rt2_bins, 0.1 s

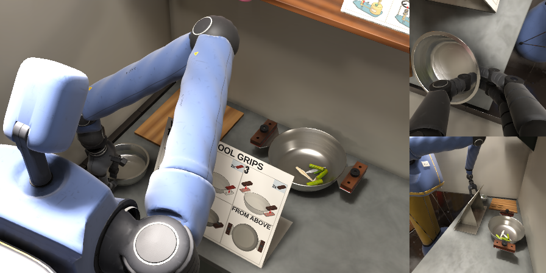R 515 228 42, 19 2 -98, -98 -3 -19, 0, tips 0 -12 176, 15 8 177, -15 7 178. Base. Camera -450 -597 1549, 61 31 -73, 44 -90 -1

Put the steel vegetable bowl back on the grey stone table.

0 128 128 127 128 128 128 255 128 128 128 128 128 128 128 128 128 128 128 128
